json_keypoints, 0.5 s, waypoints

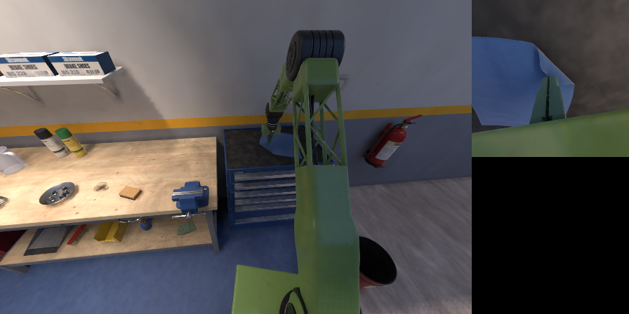R 905 105 1003, 0 0 -100, -23 97 0, 1. Base. Head 8 42. Camera 23 206 1652, 74 10 -67, 14 -99 0
{"arm": {"points": [904.9, 104.8, 1122.6, 907.2, 94.7, 1002.5, 902.4, 115.3, 1002.6]}, "base": [0.0, 0.0, 0.000], "head": [0.138, 0.732]}

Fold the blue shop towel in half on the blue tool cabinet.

{"arm": {"points": [922.8, 24.3, 1148.8, 921.4, 15.0, 1028.8, 924.1, 34.8, 1028.9]}, "head": [0.140, 0.733]}
